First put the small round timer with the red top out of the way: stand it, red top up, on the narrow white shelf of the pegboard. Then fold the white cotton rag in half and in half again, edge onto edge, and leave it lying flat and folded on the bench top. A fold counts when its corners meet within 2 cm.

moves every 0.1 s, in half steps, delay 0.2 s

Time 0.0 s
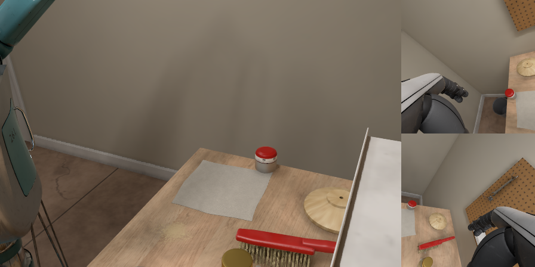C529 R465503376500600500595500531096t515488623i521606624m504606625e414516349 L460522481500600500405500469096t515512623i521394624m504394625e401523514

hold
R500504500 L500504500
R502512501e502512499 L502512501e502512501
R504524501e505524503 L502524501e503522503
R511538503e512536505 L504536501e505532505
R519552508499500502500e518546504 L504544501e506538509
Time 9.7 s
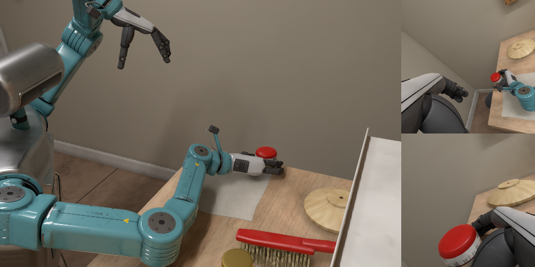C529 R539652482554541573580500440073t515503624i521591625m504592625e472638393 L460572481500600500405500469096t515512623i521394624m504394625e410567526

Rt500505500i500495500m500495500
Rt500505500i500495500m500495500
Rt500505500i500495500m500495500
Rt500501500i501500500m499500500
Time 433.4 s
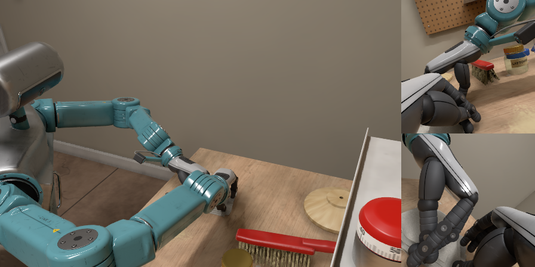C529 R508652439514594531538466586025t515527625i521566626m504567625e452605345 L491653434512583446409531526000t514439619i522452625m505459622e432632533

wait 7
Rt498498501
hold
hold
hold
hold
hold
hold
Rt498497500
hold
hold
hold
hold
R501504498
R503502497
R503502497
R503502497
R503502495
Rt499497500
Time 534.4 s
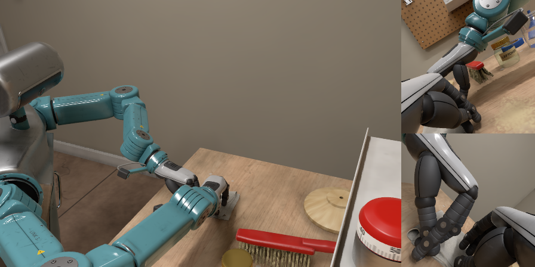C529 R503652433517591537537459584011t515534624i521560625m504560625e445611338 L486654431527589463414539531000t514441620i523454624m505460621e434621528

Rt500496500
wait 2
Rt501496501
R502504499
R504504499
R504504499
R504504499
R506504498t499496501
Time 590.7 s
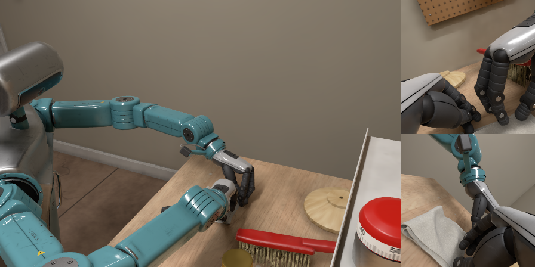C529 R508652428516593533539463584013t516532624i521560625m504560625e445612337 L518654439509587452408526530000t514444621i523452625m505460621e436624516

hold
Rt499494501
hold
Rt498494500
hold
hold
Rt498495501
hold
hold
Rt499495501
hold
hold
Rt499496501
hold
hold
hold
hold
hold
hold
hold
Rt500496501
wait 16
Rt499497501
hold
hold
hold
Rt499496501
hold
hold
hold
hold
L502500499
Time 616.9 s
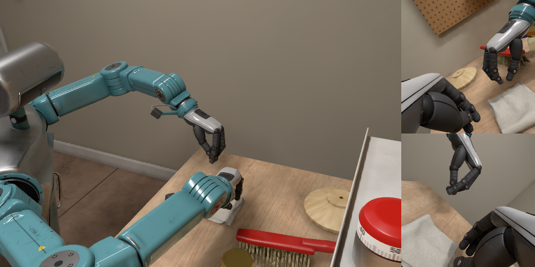C529 R511645429516593534541462583012t515533624i521560625m504560625e447610339 L501636463510596472410520538000t513444620i521452625m505460619e427605541

hold
Lt502505502m499492505
hold
Li499503499
hold
hold
hold
Lt502506503
hold
Li499502499
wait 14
R498492501t500499500i500502500m500502500 L499496502
R499484502t500493500i500508500m500508500 L497490505t502515505i500494502m499486507
R497474505t500488500i500513500m500513500 L494482508t500540508i501471505m497461510
R496466507t500484500i500517500m500516500 L491478513t501562505i503451502m497443508
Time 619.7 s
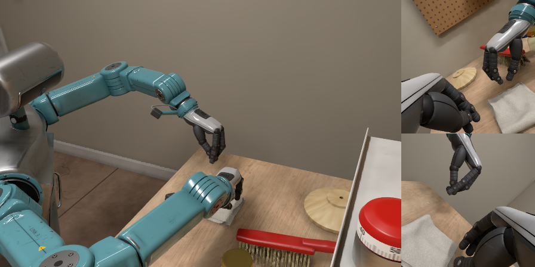C529 R511644429516593534541463583012t515533624i521560625m504560625e447609339 L501636463510596472410520538000t513444620i521452625m505460619e427605541

R493458506t500482500i500518500m500517500 L488474518t500559506i500447499m497441508
R493456504t500481500i500518500m500518500 L487474522t500555502i498463497m500453505
R494456500t500481500i500517500m500518500 L487474522t501524496i498484496m502480497
R495458497t500482500i500517500m500518500 L487476520
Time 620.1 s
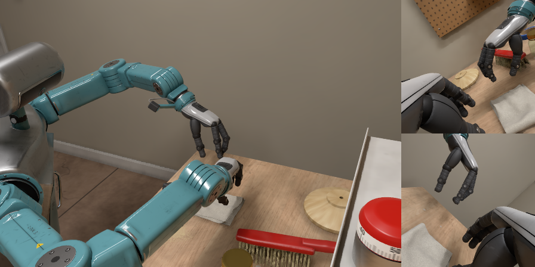C529 R510637430516593534541463583046t515517624i521578625m504578625e447607340 L499631465510596472410521538061t514488628i523410628m502414629e426603543

R493460496500498500500t500483499i500513500m500517500 L487476522
R486462495500496500500i500508499 L487478522
R480464493500496500500i500505499 L488480524
R475466492500496500500 L488482524e484486517
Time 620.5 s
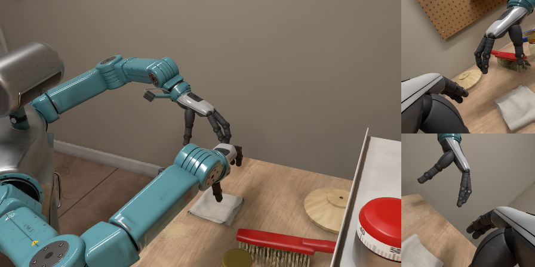C529 R508628430516593534540462583093t515493624i521601625m504601626e446605340 L496626470510596472410521538096t515512623i521395624m504395626e423601547

R471468491500494500500 L487480528
R466470490498494501500 L487480528
R468474488 L488486526
R470476487500496500500 L492488523
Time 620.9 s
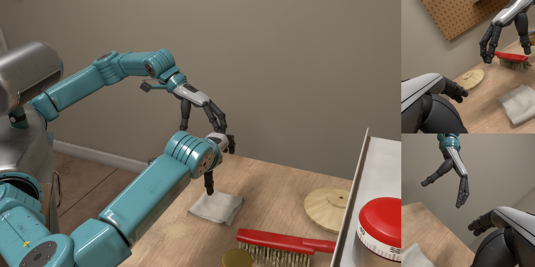C529 R503621428515593535537462585096t515488623i521606624m504606625e444603338 L493621475510596472410521538096t515512623i521394624m504394626e420599551

R472482489 L491488519
R480488493 L493490514
R491494498 L498496509
R498498501
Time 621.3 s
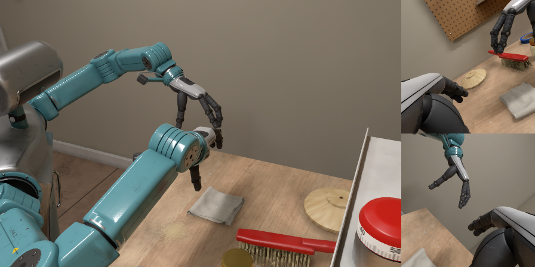C529 R496616426514593534535463586096t515488623i521606624m504606625e441604335 L491619480510596472410521538096t515512623i521394624m504394626e417599555

L500500500
hold
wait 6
R500500500500498500500
hold
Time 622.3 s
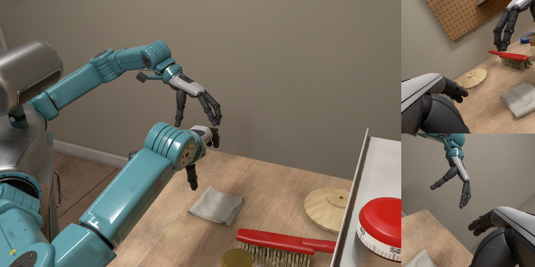C529 R495615426514593534535463586096t515488623i521606624m504606625e440604335 L491618482510596472410520538096t515512623i521394624m504394626e416599555

hold
hold
hold
hold
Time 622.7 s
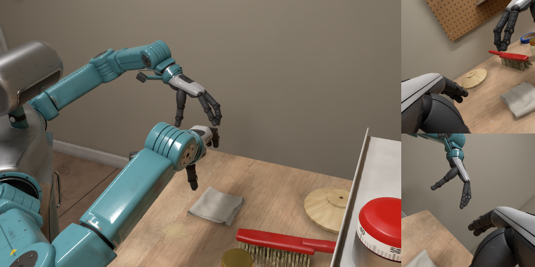C529 R495615426514593535534463586096t515488623i521606624m504606625e440604335 L491618482510596472410520538096t515512623i521394624m504394626e416599555

hold
hold
hold
hold
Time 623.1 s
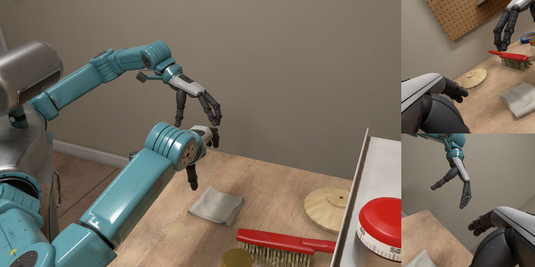C529 R495615426514593535534463586096t515488623i521606624m504606625e440604335 L491618481510596472410520538096t515512623i521394624m504394626e416599555

hold
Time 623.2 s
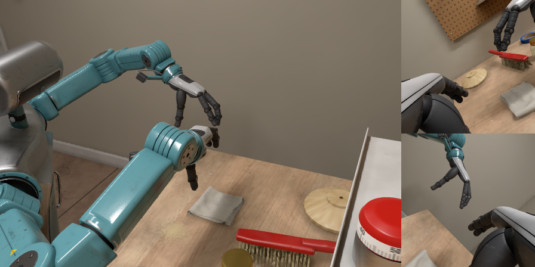C529 R495615426514593535534463586096t515488623i521606624m504606625e440604335 L491618481510596472410520538096t515512623i521394624m504394626e416599555

hold
hold
hold
hold
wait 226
done
